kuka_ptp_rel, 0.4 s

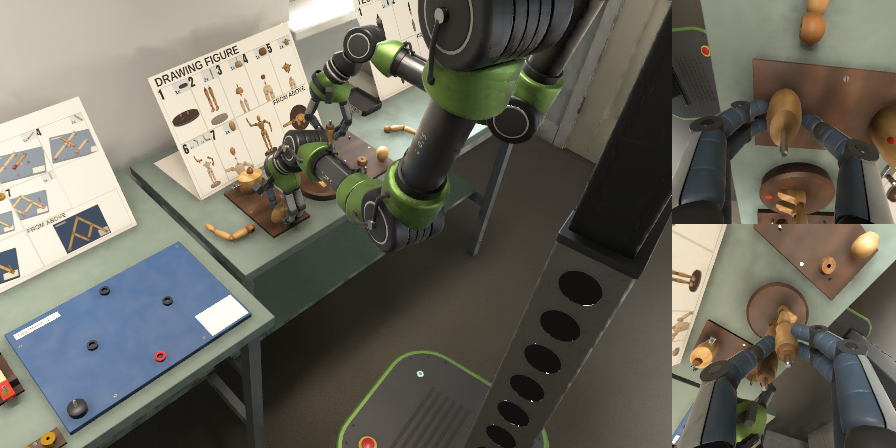R joints -6 3 99 18 -68 152, 530 -145 153, -4 -1 -100, -84 -54 3, 15, tips 0 -16 145, 12 16 146, -12 17 147. L joints -25 7 72 -15 -41 -157, 522 32 28, 0 0 -100, 98 -18 0, 34, tips 0 27 145, 12 -25 147, -12 -25 147. Torso joints 740. Base. Camera -132 820 990, 39 -60 -70, -81 -59 6

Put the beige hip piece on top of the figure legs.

R: PTP_REL {A1 0.09, A2 -0.06, A3 -0.06, A4 0.06, A5 0.10, A6 -0.13}
R: GRIP(1.9)
R: SET_thumb({thumb_x 0.0, thumb_y -17.1, thumb_z 6.3})
R: SET_index({index_x 0.0, index_y 12.8, index_z 5.1})
R: SET_middle({middle_x 0.0, middle_y 14.7, middle_z 6.0})
L: PTP_REL {A1 -0.08, A2 -0.82, A3 3.81, A4 0.75, A5 -2.90, A6 -0.99}
L: GRIP(15.9)
L: SET_thumb({thumb_x 0.0, thumb_y -15.8, thumb_z -5.8})
L: SET_index({index_x 0.0, index_y 12.0, index_z -4.1})
L: SET_middle({middle_x 0.0, middle_y 11.9, middle_z -4.1})
